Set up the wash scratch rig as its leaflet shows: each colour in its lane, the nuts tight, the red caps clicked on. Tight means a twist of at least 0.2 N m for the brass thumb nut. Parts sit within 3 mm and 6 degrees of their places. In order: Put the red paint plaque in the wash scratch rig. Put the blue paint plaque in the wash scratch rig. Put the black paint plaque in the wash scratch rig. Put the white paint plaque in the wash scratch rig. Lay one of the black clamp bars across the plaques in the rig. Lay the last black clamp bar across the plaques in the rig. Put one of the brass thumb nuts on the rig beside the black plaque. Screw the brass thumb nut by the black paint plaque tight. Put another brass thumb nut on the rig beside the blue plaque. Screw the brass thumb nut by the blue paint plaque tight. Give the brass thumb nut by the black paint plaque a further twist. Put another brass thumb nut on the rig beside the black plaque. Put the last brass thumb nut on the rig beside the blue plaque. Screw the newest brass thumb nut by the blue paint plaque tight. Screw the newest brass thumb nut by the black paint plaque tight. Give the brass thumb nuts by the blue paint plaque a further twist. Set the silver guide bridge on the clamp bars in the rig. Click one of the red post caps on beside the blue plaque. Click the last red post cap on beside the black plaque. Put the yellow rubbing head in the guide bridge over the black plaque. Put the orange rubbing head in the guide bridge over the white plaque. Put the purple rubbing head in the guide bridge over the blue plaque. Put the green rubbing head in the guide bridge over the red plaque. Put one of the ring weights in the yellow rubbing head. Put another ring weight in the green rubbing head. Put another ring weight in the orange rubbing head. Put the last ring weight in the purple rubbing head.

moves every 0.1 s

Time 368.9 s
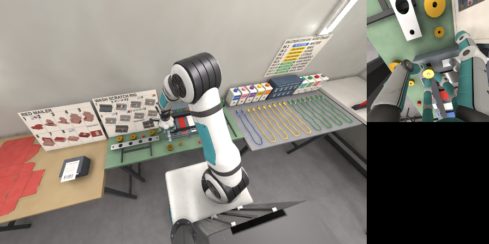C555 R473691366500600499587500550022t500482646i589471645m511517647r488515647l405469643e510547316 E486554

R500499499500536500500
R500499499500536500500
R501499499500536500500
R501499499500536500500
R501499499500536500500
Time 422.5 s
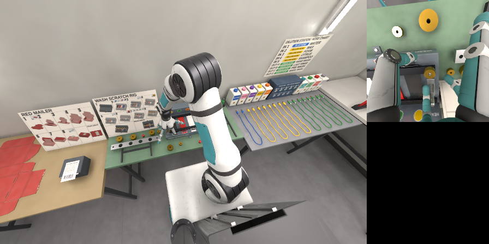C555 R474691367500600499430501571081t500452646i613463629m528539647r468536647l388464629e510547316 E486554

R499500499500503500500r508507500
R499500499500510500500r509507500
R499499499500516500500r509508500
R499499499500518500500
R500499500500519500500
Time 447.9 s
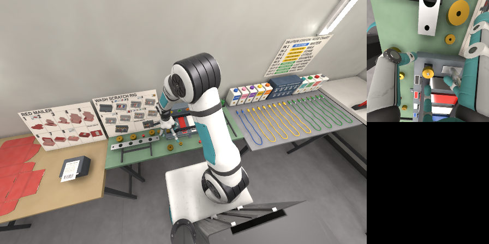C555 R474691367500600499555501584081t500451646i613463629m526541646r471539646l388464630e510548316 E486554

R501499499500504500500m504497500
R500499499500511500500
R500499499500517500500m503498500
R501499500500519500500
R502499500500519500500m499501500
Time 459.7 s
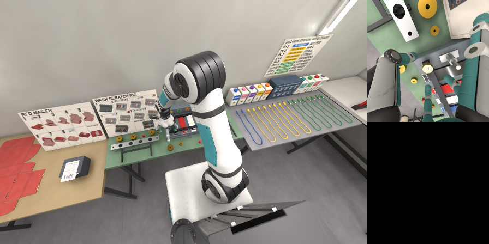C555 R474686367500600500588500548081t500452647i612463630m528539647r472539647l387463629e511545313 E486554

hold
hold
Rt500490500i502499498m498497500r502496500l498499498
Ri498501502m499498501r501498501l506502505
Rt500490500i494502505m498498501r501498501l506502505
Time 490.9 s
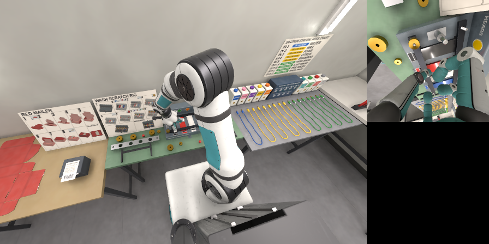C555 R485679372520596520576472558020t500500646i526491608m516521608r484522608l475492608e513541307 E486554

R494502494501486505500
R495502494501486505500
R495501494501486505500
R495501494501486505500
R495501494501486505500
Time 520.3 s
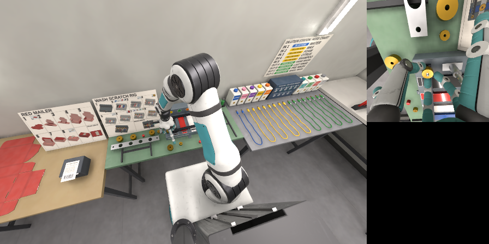C555 R473692367501600500570500571026t500480647i613463629m512517647r488517647l388464630e509548316 E486554

Rt500501500m497496500r500499500
Rt500502499m499499499r501498499
Rt500512493i496501503m494492494r507491494l501500500
Rt500522487i494502505m489485489r512484489l503501503
Rt500526482i494502505m486481486r515480485l506502505
Rt500525483i494502505l506502505
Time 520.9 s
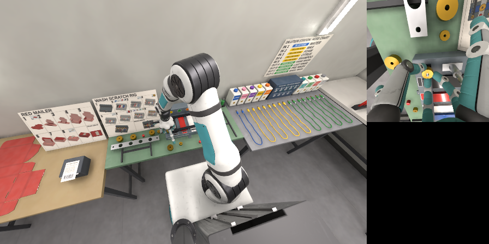C555 R473692367501600500570500571021t500482646i608465633m511514646r488516646l392465634e509548316 E486554

Rt500524484i494502505l506502505
Ri494502505m487483487l506502505
Ri494502504
Ri494502504
Ri494502504
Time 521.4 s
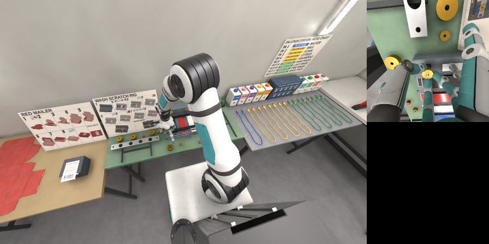C555 R473692367501600500570500571021t500483646i600467639m511514646r488515646l400467640e509548316 E486554

R501499499500501500500i493502504
R501499500500503500500i493502504m486483487
R501499500500505500500
R501499500500505500500i495502502
R501499499500505500500
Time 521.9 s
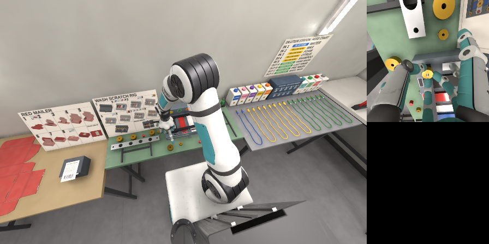C555 R473692367501600500574499567020t500483646i591470644m511514646r489516646l400467640e509548317 E486554

R501499499500506501500
R501499499500506501500
R501499499500506500500
R501499499500506500500
R501499499500506500500m483485487
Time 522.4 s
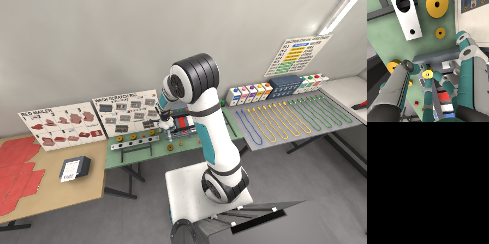C555 R473692367501600500581500558020t500483646i589471645m512513646r490516646l400467640e509548316 E486554

R501499499500506500500
R501499499500506500500
R501499499500505500500
R501499500500505500500t500523485m483485486r512479485
R501499500500506501500
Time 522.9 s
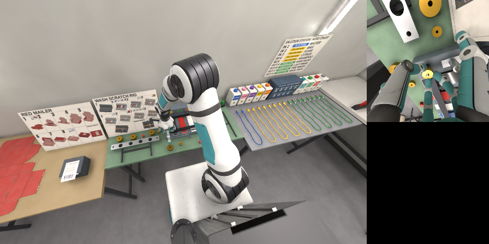C555 R473692367501600500587499550020t500483646i589471645m512514646r490516646l400467640e509548317 E486554

R501499500500506501500
R501499500500506500500
R501499499500506500500
R501499499500506500500
R501499499500506500500m483486487r513479485
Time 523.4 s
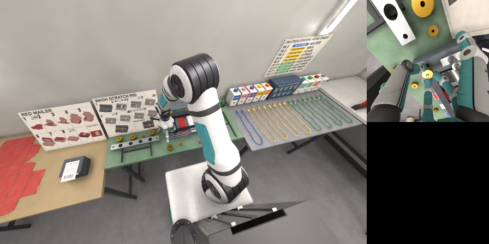C555 R473692367501600499592500540020t500483646i589471645m511514646r489516646l400467640e509548317 E486554

R501499499501506500500
R501499499501506500500
R501499499500506500500
R501499499500506500500
R502499499500506501500
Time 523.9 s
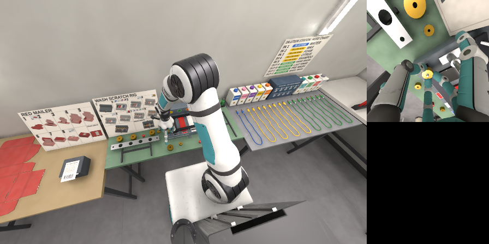C555 R473692367501600500595499530020t500483646i589471645m511514646r489516646l400467640e509548316 E486554

R502499500500505501500
R501499500500506500500
R501499500500506500500
R500499499500506500500
R500499499500506500500
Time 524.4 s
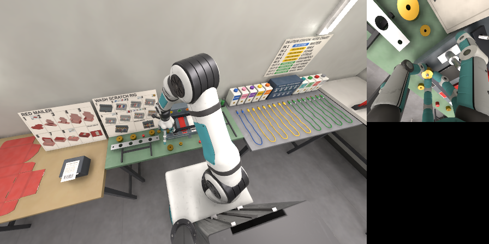C555 R473692367501600500598499519020t500483646i589471645m511514646r489516646l400467640e509548317 E486554

R500499499500506500500m482486487r513478485
R500498499500506500500
R500498499500506500500
R501499499501506501500
R501498498501505501500
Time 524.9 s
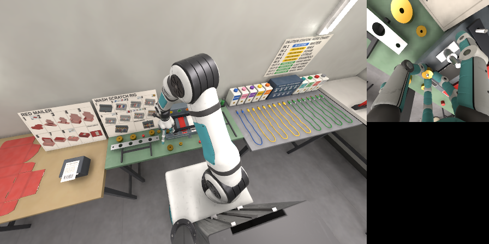C555 R473692367501600500600499508020t500483646i589471645m510515646r488516646l400467640e509548316 E486554

R501498498500505500500
R500499499500506500500
R500499499500506500500
R500499499500506500500
hold
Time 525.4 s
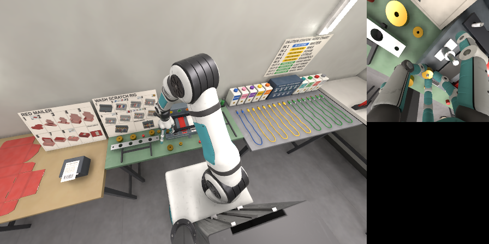C555 R473692367501600500600499498020t500483645i589471645m511514646r489517646l400467640e509548316 E486554

R501499499500503501500t500522486m481486486r513477484
R501499499500503501500
hold
R501499498500502500500
R501499498500503500500
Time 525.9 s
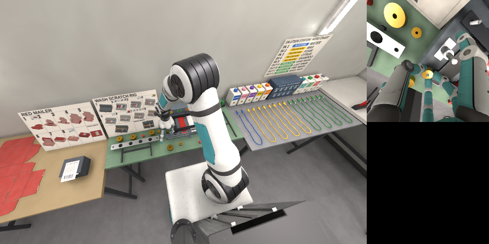C555 R473692367501600500600499494020t500483646i589471645m511514646r490517646l400467640e509548316 E486554

R501499498500503500500
Rm480486485r512476483
R501499498500502500500
R501499498500503500500
R501499498500503500500
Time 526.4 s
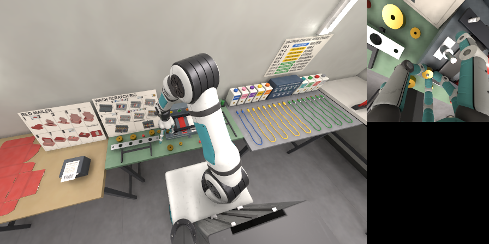C555 R473692367501600500600499491020t500483646i589471645m511514646r490517646l400467640e509548316 E486554

hold
R501499499500500500500
Rt501522486r510475483
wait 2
R501499499
Rt501522486m480487486
R501499499500502500500
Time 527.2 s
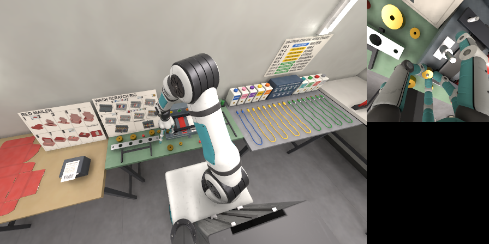C555 R473692367501600500599499490020t500483646i589471645m511514646r490517646l400467640e509548316 E486554

R501499498500504500500
R501499498500505500500
R501499499500505500500t501522486m484484486r509475484
R501499499500505500500
R501499499500505500500
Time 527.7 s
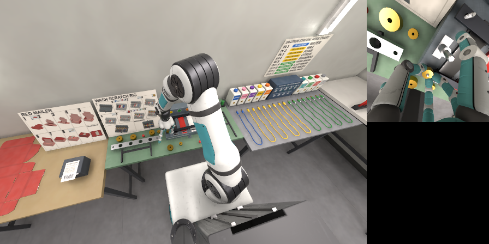C555 R473692367501600500599499483020t500483646i589471645m508517646r491517646l400467640e509548316 E486554

R501499500500504500500t501522486m485483486r508474484
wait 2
Rt501515492m490489492r507484491
Rt500504498m497497498r501496498
Rt500499500m500501500r499500500
Rm500501500r499500500
R501499499t500499500r499500500
Rm500501499
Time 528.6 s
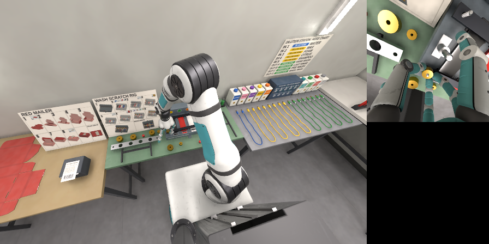C555 R473692367501600500598499479025t500480647i589471645m510518646r490519647l400467640e509548317 E486554

Rt500497499i502500499m502502499r498501499l499500499
Rt500497499m502503499r497501499
Rm501502500r497502499
Ri505498498m501501501r499501500l497499498
Rt500499501i513495493m502500501r499500501l493498495
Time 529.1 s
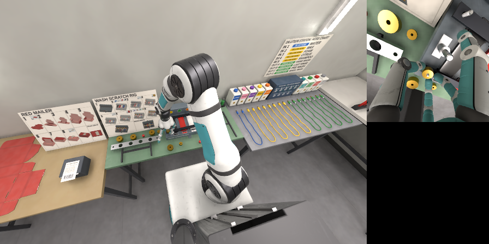C555 R473692367501600500598499479031t500477646i593470643m512520646r488521646l398467638e509548317 E486554

Ri515495491m502499501r499499501l491497493
Rt500499501i514495490
Ri510497492r499499500l495498495
Rm501500500l496499497
hold
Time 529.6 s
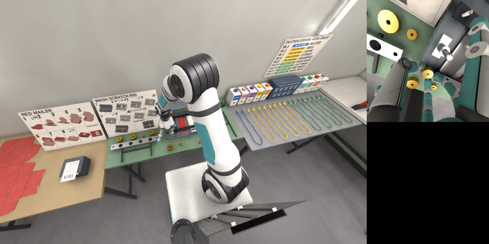C555 R473692367501600500598499479031t500476647i610464632m513519646r486519647l390464632e509548317 E486554

Rm501500500l497499497
R501497499
R501490499
R502481499i501499499
R504471500i502499498
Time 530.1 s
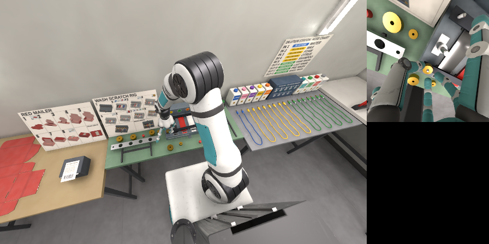C555 R473688367501600500598499479031t500476647i611464631m514519646r486519646l388464630e511546314 E486554

R506469500
R505480500l499500499
hold
hold
hold
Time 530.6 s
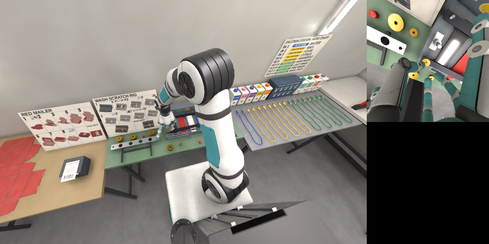C555 R475679367501600500598499479031t500476647i612463629m514519646r486519646l387464629e514542310 E486554

R505497499500493500500
R510495498500486500500
R514495498500484500500
R515497498500484500500
R516499498500484500500
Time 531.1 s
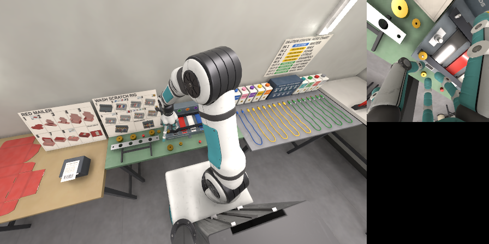C555 R480678367501600500600499505031t500476647i612463629m514519646r486519646l387464629e517541309 E486554

R517499498500484500500
R517499497500483500500
R518499498501483500500
R518499498500484500500
R518499499500484500500
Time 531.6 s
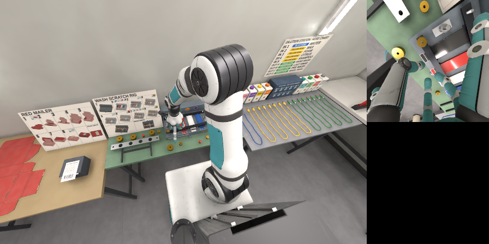C555 R489678366501600500594499535031t500476647i612463629m514519646r486519646l387464629e521539307 E486554

R518499499500484500500
R518499498500484500500
R518499498500484499500
R519500498500484499500
R518500499500484500500
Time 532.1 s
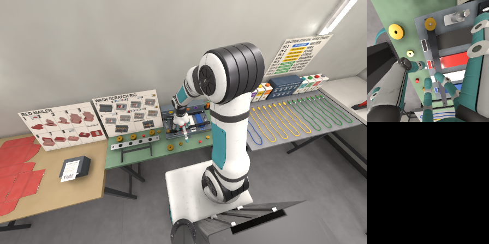C555 R499678366501600501578498562031t500476647i612463629m514519646r486519646l387464629e525537306 E486554

R517499499500484500500
R517498498500483500500
R517498498501483500500
R517499498501484500500
R517499498500484499500
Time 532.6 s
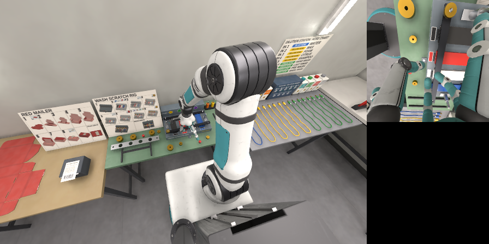C555 R507678365501600502555498583031t500476647i612463629m514519646r486519646l387464629e528536304 E486554

R517500498500484499500
R517501497500484500500
R518501497500484500500
R518499497500484500500
R518498497500484500500
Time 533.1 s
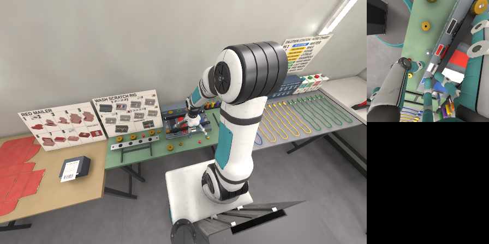C555 R516678364500600502527498596031t500476647i612463629m514519646r486519646l387464629e532535303 E486554

R518498498500484499500
R518499498500484499500
R518499498500483500500
R517499498500483500500
R516500499500484500500
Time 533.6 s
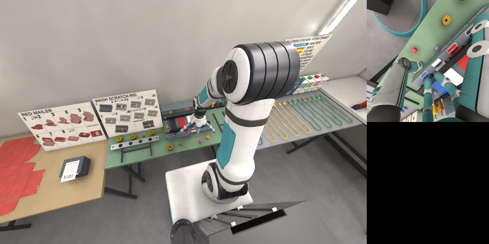C555 R525678364500600502496498600031t500476647i612463629m514519646r486519646l387464629e535535301 E486554

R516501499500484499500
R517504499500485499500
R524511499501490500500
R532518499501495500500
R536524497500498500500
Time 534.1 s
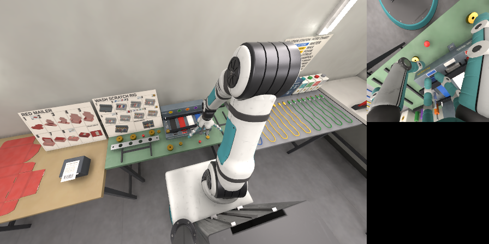C555 R538684364500600503476497597031t500476647i612463629m514519646r486519646l387464629e539536305 E486554

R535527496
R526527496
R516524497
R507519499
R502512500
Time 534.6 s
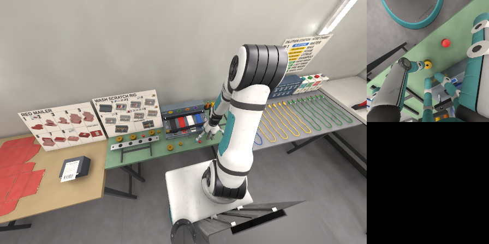C555 R548697362500600502476498597031t500476647i612463629m514519646r486519646l387464629e544542317 E486554

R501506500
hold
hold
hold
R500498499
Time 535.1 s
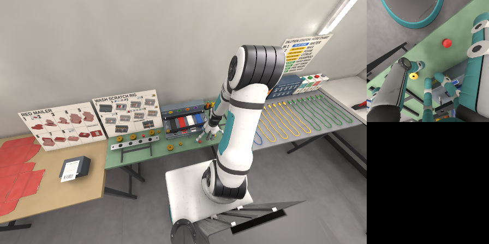C555 R548698362500600502476498597031t500476647i612463629m514519646r486519646l387464629e544543319 E486554

R500492499
R500485498
R497477497500499500500
R492473498500497500500
R480477499500492500500
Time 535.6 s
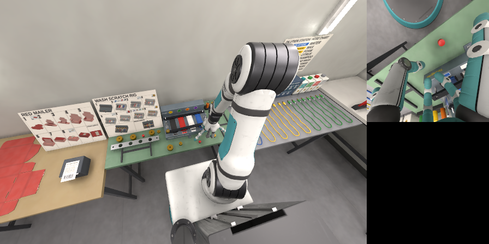C555 R546689362500600503474498597031t500476647i612463629m514519646r486519646l387464629e542538310 E486554

R470484498499488500500
R462490498499486500500
R459493498499485500500
R459493498499484500500
R460492498499484500500
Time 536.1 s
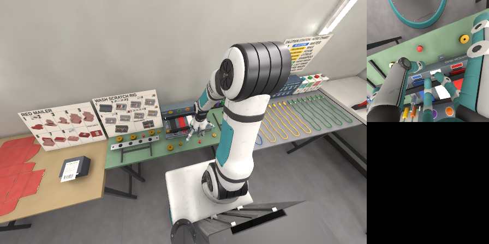C555 R524683361501600501447500585031t500476647i612463629m514519646r486519646l387464629e535536305 E486554

R461492498500485501500
R461492498500485501500
R461493499499485501500
R460494501499485501500
R460496504499485501500
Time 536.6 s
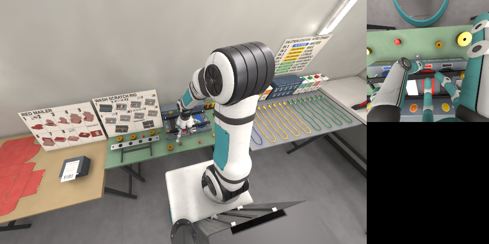C555 R502680361501600500425500567031t500476647i612463629m514519646r486519646l387464629e527536303 E486554

R460498507500485500500
R459500508500485500500
R458501509500485501500
R459503509500486501500
R462506509500486501500
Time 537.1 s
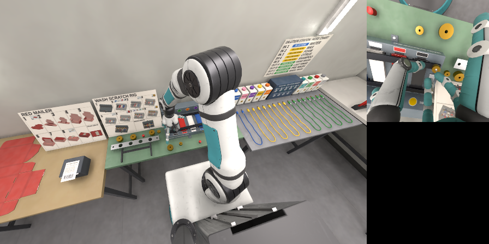C555 R479681366501600500410501543031t500476647i612463629m514519646r486519646l387464629e517541309 E486554

R474512505500491501500
R487518502500496501500
R496517500
R500512500
R502505499
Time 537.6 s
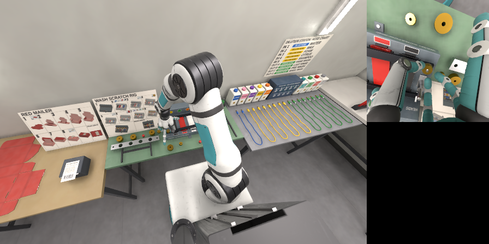C555 R473689367501600500407501538032t500476647i612463629m514519646r486519646l387464629e510546315 E486554

R502501499
hold
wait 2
R501500500
R502502499
R502504499500501500500
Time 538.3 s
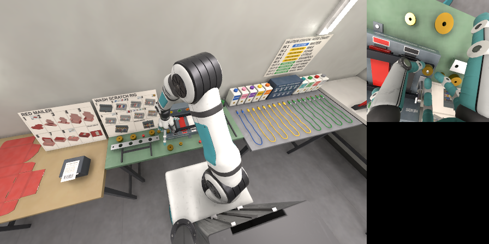C555 R473690367500600500407500538032t500476647i612463629m514519646r486519646l387464629e510547315 E486554

R502504499
R502503500
R502502500500500501500
hold
hold
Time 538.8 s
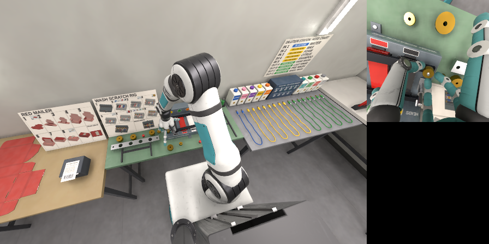C555 R474692367500600500408500538031t500476647i612463629m514519646r486519646l387464629e510548316 E486554

hold
R501500499t500501500
R501501499t500504500m498497500r502497500
Rt500505500m497496500r503496500
Rt500505500
Rt500504500m499498500r503496500
Rt500504498m497496498r503496498l501500501
Rt500514492i496502504m492489493r508489493l504501504
